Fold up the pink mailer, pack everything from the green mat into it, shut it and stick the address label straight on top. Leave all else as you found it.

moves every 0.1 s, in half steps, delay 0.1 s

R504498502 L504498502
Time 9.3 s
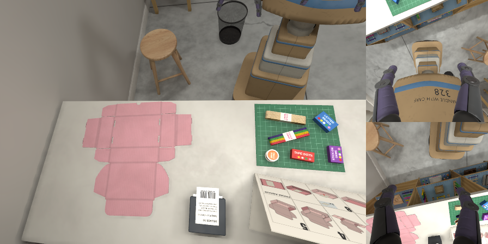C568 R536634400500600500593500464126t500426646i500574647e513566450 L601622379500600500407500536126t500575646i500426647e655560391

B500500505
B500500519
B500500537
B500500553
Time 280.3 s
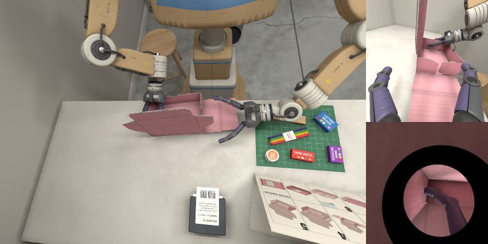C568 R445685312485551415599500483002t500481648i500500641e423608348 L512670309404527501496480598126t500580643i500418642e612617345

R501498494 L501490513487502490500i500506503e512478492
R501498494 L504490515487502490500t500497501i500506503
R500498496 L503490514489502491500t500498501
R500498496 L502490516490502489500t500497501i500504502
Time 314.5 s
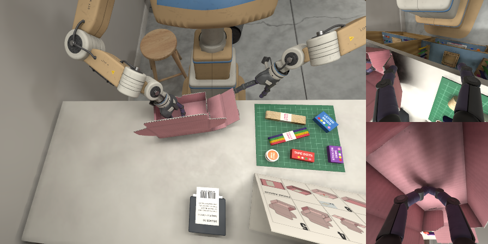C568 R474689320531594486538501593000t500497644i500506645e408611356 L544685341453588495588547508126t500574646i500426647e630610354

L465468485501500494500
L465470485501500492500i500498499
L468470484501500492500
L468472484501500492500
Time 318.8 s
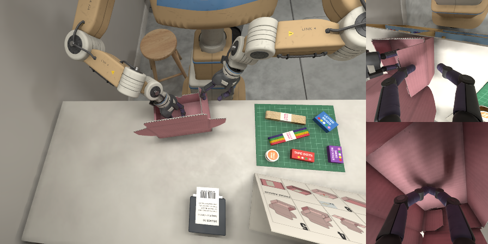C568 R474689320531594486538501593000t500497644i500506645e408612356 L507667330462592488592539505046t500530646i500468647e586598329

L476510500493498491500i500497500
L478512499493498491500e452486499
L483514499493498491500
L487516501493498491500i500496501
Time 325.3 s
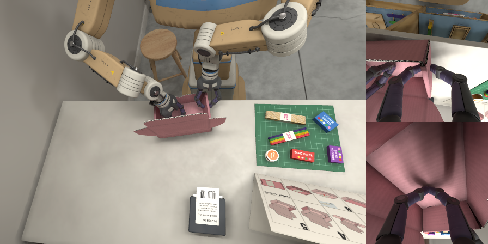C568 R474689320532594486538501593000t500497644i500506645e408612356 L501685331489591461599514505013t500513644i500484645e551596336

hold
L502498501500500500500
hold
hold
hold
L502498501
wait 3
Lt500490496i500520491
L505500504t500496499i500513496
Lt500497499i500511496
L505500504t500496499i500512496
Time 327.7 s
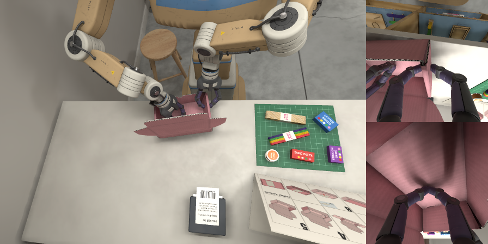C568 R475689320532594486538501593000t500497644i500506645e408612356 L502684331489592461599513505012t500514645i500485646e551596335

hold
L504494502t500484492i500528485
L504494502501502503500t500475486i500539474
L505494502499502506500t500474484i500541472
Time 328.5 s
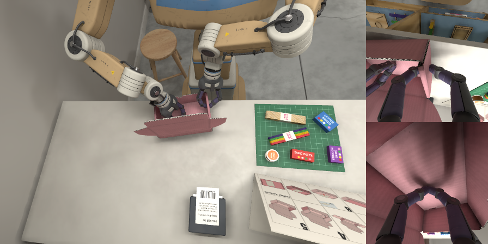C568 R475689320532594486538501593000t500497644i500506645e408612356 L502685330485591461598518504003t500511643i500491643e554596334

R500508504 L503492503500500509500
L503492503500500511500
L504492502498500510500
hold
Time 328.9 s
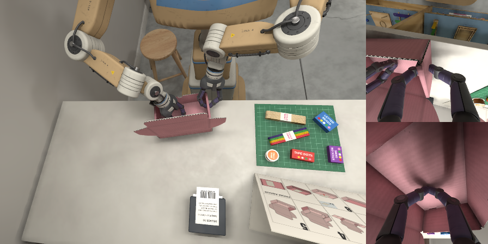C568 R475689320532594486538501593000t500497644i500506645e408612356 L502684331480590461597523504003t500510643i500490644e557597333

L504494502500500504500i500537474
hold
hold
L503492503499500502500
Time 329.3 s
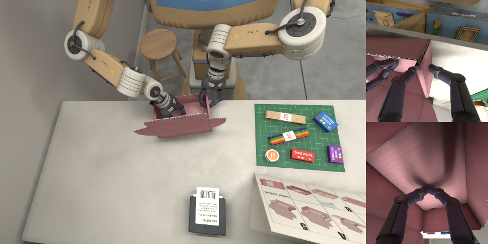C568 R475689320532594486538501593000t500497644i500506645e408612356 L502684330478589461596526504003t500510643i500490644e560597332

hold
hold
R501494507t500526483i500460471 Lt500478488i500535477
R503478508t500521487i500467479 Lt500484492i500528484
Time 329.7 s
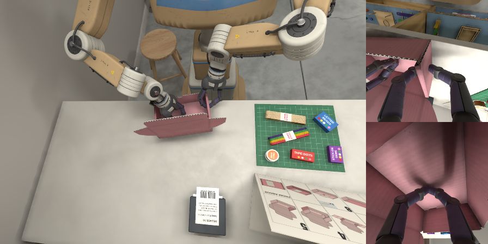C568 R475689320532594486538501593000t500497644i500506645e408612356 L502684330477589460596527504003t500509643i500490644e560597332

R513458506t500517490i500472484 Lt500488495i500522488
R520446504t500514493i500476487 Lt500492497i500517492
R527446503500494496500t500512494i500479489 Lt500497500i500508497
R532450501498486490500t500511494i500481490 Lt500500501i500503499
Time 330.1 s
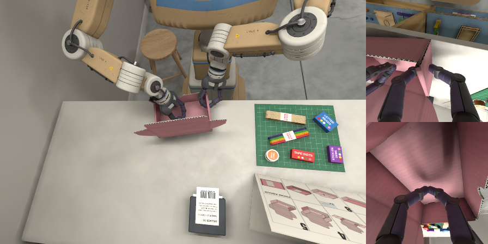C568 R476683320532594486538501592000t500496645i500507646e408609355 L503684331477589460596527504004t500511644i500490645e560597332

R536456498497482488500t500511495i500482492 Lt500499500i500503499
R538456497496482485500t500510495i500483492 Lt500499499i500503498
R542462499497482486500t500509496i500484493 L502498501t500497499i500505498
R544468499497484486500i500485493
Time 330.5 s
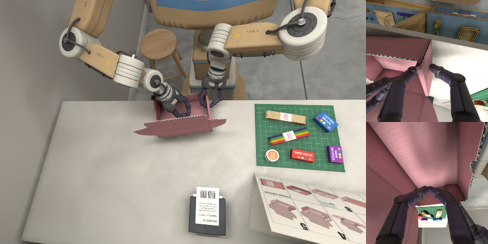C568 R483674320540591488528500596000t500496646i500507647e409606353 L503684331477589460596527504007t500512645i500488646e560597332

R547476497497486488500 Li500505499
R549484497496488489500t500509496
R547490497497490492500i500486493
R540492498499492493500 Li500505498
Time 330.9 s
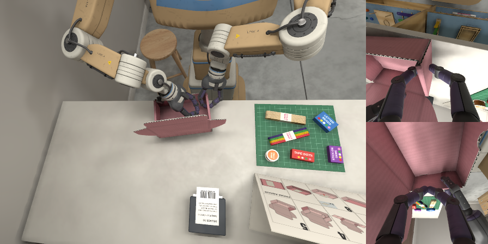C568 R492669319549587491518500598000t500495646i500507647e412606351 L503684330477589460596527504007t500512645i500488646e560597332

R522494499
hold
hold
Ri500486494
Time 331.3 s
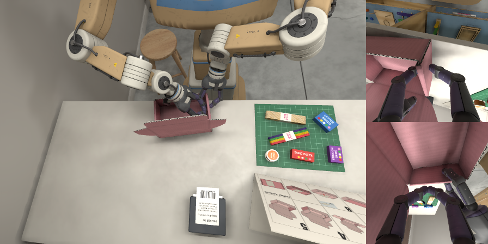C568 R498668318552585492514500599000t500495646i500507647e415606350 L503684330477589460596527504007t500512645i500488646e560597332

hold
Rt500508496
R504498502
L503496503
Rt500509496
hold
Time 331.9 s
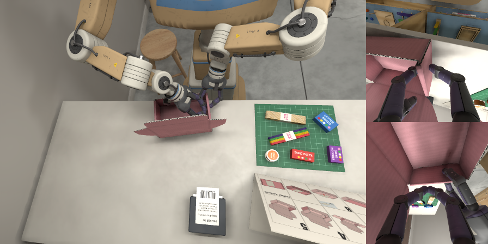C568 R498668318552585492514500599000t500495646i500507647e416606350 L503684331477589460596527504007t500512645i500488646e560597332

hold
R504498502500498496500
R505500502498498490500
R506502501497496486500
R506504501497494481500
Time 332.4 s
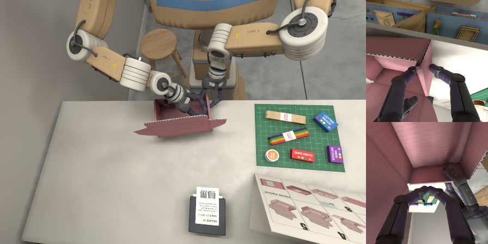C568 R498669318556583492513501599000t500495646i500507647e414607351 L503684331477589460596527504007t500512645i500488646e560597332

R507504499499494478500
R507504499497494477500
R510506498497494477500
R510510498496496479500
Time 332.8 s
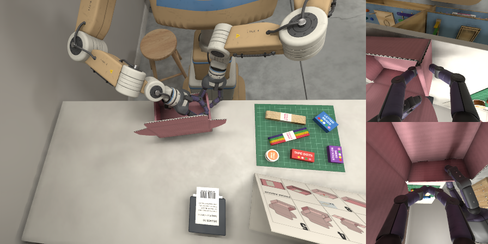C568 R500670318568573494509500600000t500495646i500507647e411611354 L503684331477589460596527504007t500512645i500488646e560597332

R509514500497496481500
R508514501499496487500
R505508502499498493500
hold
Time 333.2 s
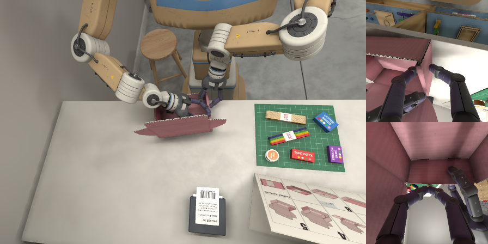C568 R502673317576565495506500600000t500495646i500507647e410616357 L503684331477589460596527504007t500512645i500488646e560597332

hold
hold
R502498501
R502504501
R502508501
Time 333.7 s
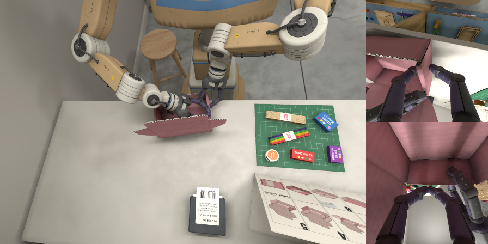C568 R502673317576565495506501600000t500495646i500507647e410616358 L503684331477589460596527504007t500512645i500488646e560597332

R501512503
R501514503
R501518503
R500520504i500485493
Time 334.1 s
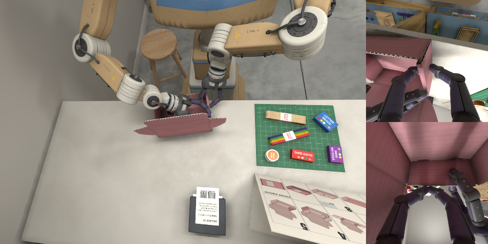C568 R502674317577564495506502600000t500497645i500508647e411617358 L503684331477589460596527504007t500512645i500488646e560597332

hold
R498522505
hold
R499524506
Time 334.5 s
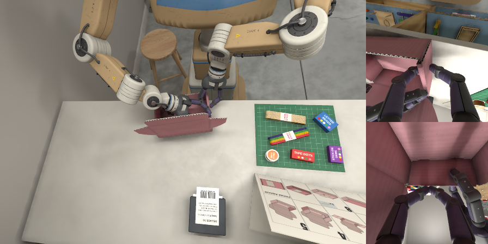C568 R502674317578563494506502600000t500498645i500508647e411617358 L503684331477589460596527504007t500512646i500489646e560597332

hold
hold
R498522505
hold
hold
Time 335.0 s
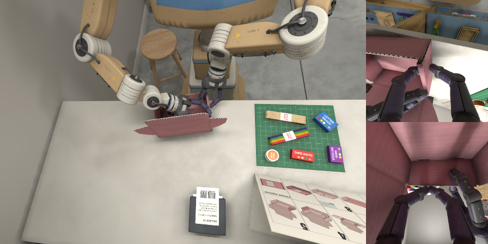C568 R502674317578563494506502600000t500498645i500509647e411617358 L503684331477589460596527504007t500512646i500489646e560597332

R490504509t500508497i500482492 Lt500496499i500506498
R479486513503500503500t500509496i500480491 Lt500495498
R464468517t500510495i500480490 Li500508496
R452452520t500511494 Li500508497
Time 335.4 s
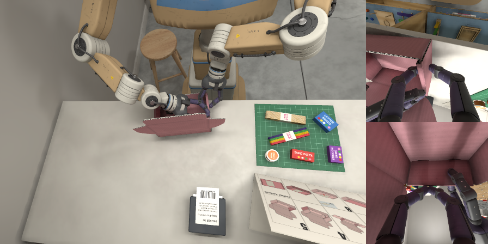C568 R500673318577564495506501600000t500496646i500507647e409616359 L503684330477589461596527504006t500511645i500488646e560597332

R437450525500504504500 Li500507497
R432452527503508508500
R427454527503516512500
R429458528506522516500
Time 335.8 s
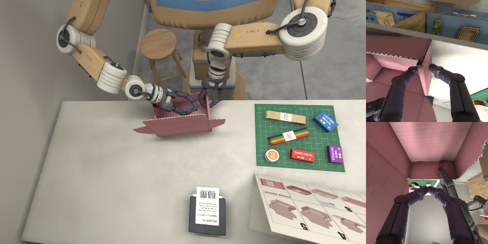C568 R488664322575566493509501600000t500496646i500507647e397611364 L503684331477589460596527504006t500511645i500489646e560597332

R429464528507526518500
R428464525506528520500
R433468523506528520500
R437468520506526520500
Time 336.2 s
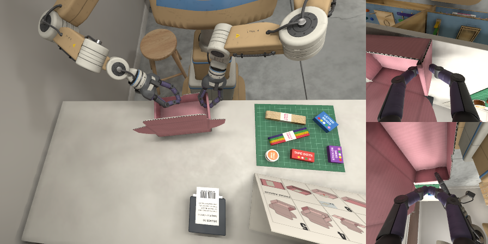C568 R472657327564575483527499596000t500496646i500507647e386604372 L503684331477589460596527504006t500511645i500489646e560597332

R443474516505522518500
R450480515505516513500
R469488511
R491494505501502503500
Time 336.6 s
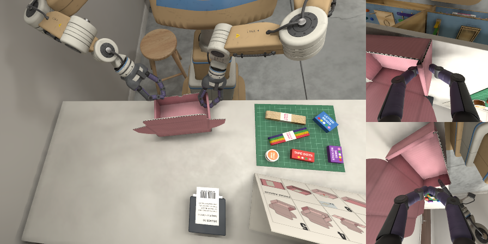C568 R460652330551582476542500591000t500496646i500507647e381597377 L503684331477589460596527504006t500511645i500489646e560597332

R502496501
hold
hold
hold
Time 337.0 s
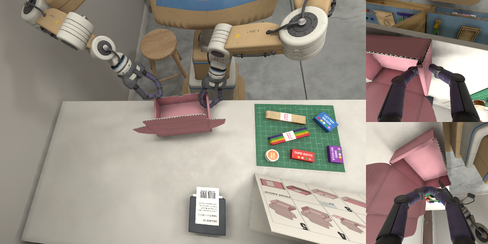C568 R458651331550583476543500590000t500496646i500507647e380596377 L503684331477589460596527504006t500511645i500489646e560597332

L510498498500502500500
L518498493500504500500
L531498485500504500500
L537496479500506500500
L540496474500506500500
